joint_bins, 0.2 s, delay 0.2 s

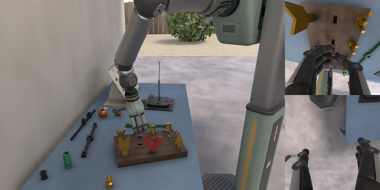R joints 133 61 -130 114 -81 17 97, 460 -370 418, 0 0 -100, 76 65 0, 126, tips 0 -75 145, 23 74 147, 0 74 147, -23 74 147. L joints 59 96 -109 107 -45 -1 -113, 217 516 119, -8 -15 -99, 87 -49 0, 5, tips 0 13 145, 23 -9 147, 0 -10 147, -23 -10 146. Torso joints 871. Base. Camera -440 1050 609, 71 -60 -36, -65 -76 -2

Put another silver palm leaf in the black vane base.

128 128 128 127 128 128 128 255 128 128 128 128 128 128 128 128 128 128 128 128 130 131 141 144 111 125 132 0 128 128 128 128 128 128 128 128 128 128 128 128 128 128 128 128
